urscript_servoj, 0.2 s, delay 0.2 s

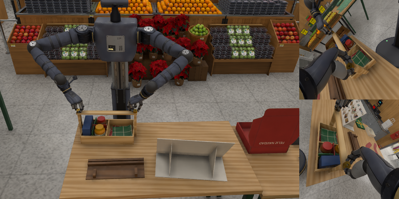R joints 71 67 -100 112 81 -32 -14, 454 -226 220, 0 0 -100, 56 83 0, 19, tips 13 30 124, 23 65 125, 5 63 124, -10 43 56, -22 42 51. L joints 77 49 -104 99 113 -47 -66, 449 145 219, 0 0 -100, 17 99 0, 18, tips 16 -30 123, 23 -61 123, 6 -65 124, -11 -43 56, -22 -42 51. Torso joints 937. Base. Camera 1832 193 1231, -83 3 -56, 1 100 2
servoj([1.2399, 1.1779, -1.7373, 1.9510, 1.4196, -0.5537, -0.2435]) # right
rq_move(204) # right
set_thumb([0.013, 0.030, 0.124]) # right
set_index([0.023, 0.065, 0.125]) # right
set_middle([0.005, 0.063, 0.124]) # right
set_ring([-0.010, 0.043, 0.056]) # right
set_little([-0.022, 0.042, 0.051]) # right
servoj([1.3496, 0.8625, -1.8111, 1.7330, 1.9802, -0.8222, -1.1581]) # left
rq_move(208) # left
set_thumb([0.016, -0.030, 0.123]) # left
set_index([0.023, -0.061, 0.123]) # left
set_middle([0.006, -0.065, 0.124]) # left
set_ring([-0.011, -0.043, 0.056]) # left
set_little([-0.022, -0.042, 0.051]) # left
set_torso([0.937])
set_base([0.000, 0.000, 0.0000])

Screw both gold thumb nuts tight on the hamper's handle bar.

servoj([0.9977, 1.1923, -1.4874, 2.0722, 0.8832, -0.6840, 0.4604]) # right
rq_move(244) # right
set_thumb([0.020, 0.054, 0.115]) # right
set_index([0.022, 0.054, 0.122]) # right
set_middle([0.006, 0.056, 0.121]) # right
set_little([-0.021, 0.042, 0.051]) # right
servoj([1.3393, 0.7556, -1.7650, 1.5927, 2.0787, -1.0799, -1.5015]) # left
rq_move(248) # left
set_thumb([0.015, -0.060, 0.110]) # left
set_index([0.022, -0.055, 0.121]) # left
set_middle([0.006, -0.051, 0.118]) # left
set_ring([-0.011, -0.044, 0.055]) # left
set_little([-0.021, -0.041, 0.052]) # left
set_torso([0.935])
set_base([0.000, 0.000, -0.0003])
